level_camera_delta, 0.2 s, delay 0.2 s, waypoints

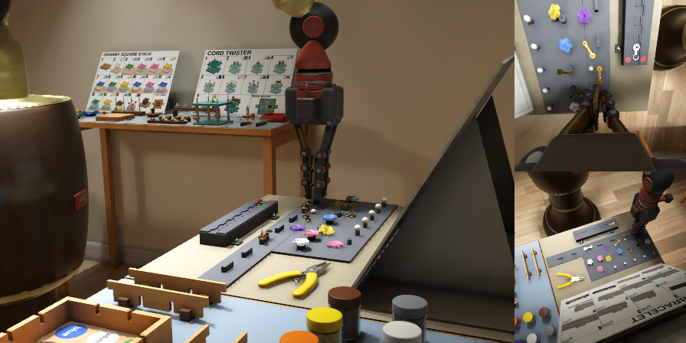R 96 253 1039, 0 100 0, -91 0 42, 4. Camera 287, 0 21 98, 100 2 0

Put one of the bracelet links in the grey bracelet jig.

R500488499500498500496
